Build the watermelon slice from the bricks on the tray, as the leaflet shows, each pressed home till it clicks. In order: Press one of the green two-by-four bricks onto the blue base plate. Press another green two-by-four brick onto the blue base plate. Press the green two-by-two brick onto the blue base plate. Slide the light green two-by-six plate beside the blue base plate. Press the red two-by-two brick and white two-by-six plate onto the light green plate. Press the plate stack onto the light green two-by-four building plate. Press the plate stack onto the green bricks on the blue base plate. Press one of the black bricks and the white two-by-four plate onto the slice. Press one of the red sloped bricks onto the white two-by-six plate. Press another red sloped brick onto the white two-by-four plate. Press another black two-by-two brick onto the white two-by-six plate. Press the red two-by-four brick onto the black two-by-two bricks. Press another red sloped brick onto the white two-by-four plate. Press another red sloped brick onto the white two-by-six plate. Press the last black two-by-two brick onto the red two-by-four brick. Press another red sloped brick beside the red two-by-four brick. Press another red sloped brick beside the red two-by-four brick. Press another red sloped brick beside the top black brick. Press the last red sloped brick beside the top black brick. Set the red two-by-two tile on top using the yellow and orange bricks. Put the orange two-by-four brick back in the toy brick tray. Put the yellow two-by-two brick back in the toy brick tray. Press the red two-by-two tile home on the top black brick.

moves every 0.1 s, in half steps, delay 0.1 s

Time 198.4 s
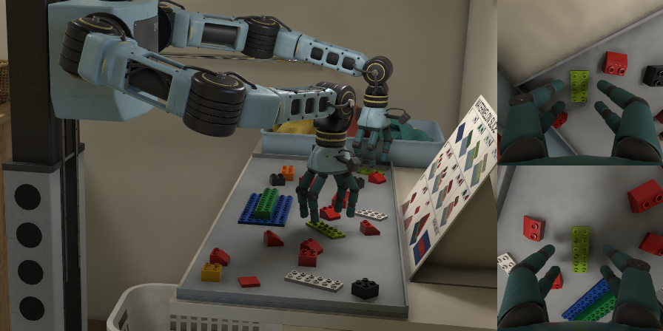C515 R540627644500600500413500450083t519448634i519548634m481548635r481451635e484566591 L577628755498600501444500417046t518531631i519469631m481469631r481531631e503557769

hold
Rt500503499i500499498m500499498r500501498
Rt500511500i500490499m500490499r500509499
Rt500512500r500510499
Rt500511500i500489500m500490500r500511500
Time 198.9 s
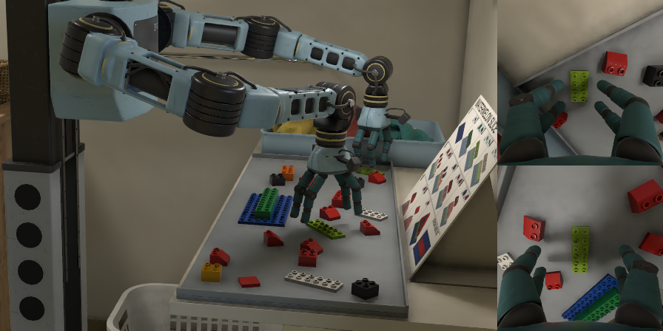C515 R540627644500600500413500450106t519439631i519561632m481561632r481439632e484566591 L577628755498600501444500417046t518531631i519469631m481469631r481531631e503557769

Rt500511500i500489500m500490500r500511500
Rt500511500i500489500m500489500r500511500
Rt500511500i500489500m500490500r500511500
Rt500511500i500489500m500490500r500511500
Rt500511500i500489500m500489500r500511500
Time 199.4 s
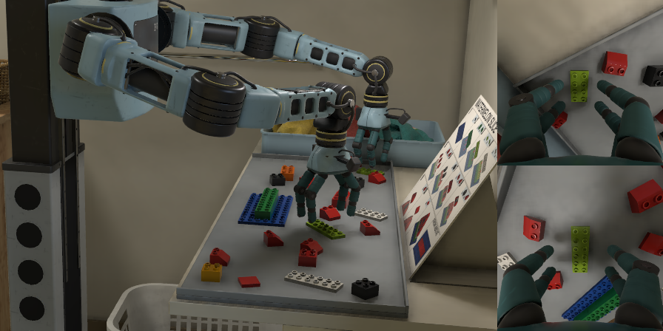C515 R540627644500600500413500450072t519457631i519545631m481546632r481455631e484566591 L577628755498600501444500417046t518531631i519469631m481469631r481531631e503557769

Rt500511500i500489500m500489500r500511500
Rt500505500i500489500m500489500r500511500
Rt500505500i500495500m500494500r500505500
Rt500504500i500495500m500494500r500505500
Rt500503499i500496499m500496499r500504499
